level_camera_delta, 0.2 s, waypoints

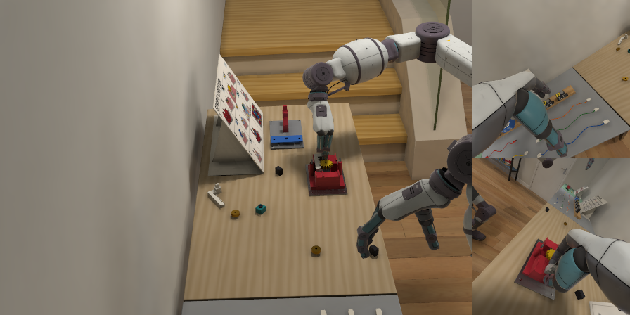R 215 1178 1821, -2 100 -2, -7 -2 -100, 11, tips 21 35 153, 23 80 155, 8 54 93. L 278 907 1031, 0 100 0, 100 0 -2, 119, tips 21 14 152, 30 -130 154, 6 -130 154. Base. Camera 1257, -4 54 84, 100 7 0

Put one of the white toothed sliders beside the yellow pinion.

R500493498500501500505t500500500i498509501m500500500 L500500499 B500500500
